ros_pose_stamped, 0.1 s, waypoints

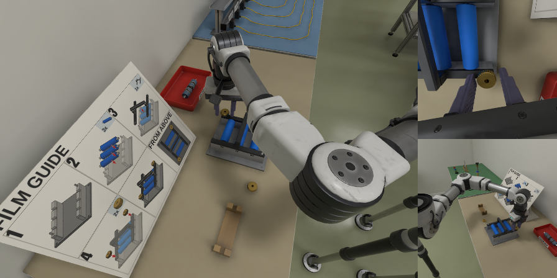R 711 -7 70, 0 0 -100, 98 21 0, 37. Base. Camera 590 429 576, 22 -52 -82, -94 -33 -4
pose: {position: {x: 0.7106, y: -0.0069, z: 0.0695}, orientation: {x: -0.628, y: -0.778, z: 0.001, w: 0.002}}
gripper: {position: 0.0367}
base: {forward: 0.0000, left: 0.0000, turn_left: 0.000}

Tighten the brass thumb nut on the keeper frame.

pose: {position: {x: 0.7105, y: -0.0065, z: 0.0696}, orientation: {x: -0.434, y: -0.901, z: 0.001, w: 0.002}}
base: {forward: 0.0002, left: -0.0005, turn_left: 0.000}
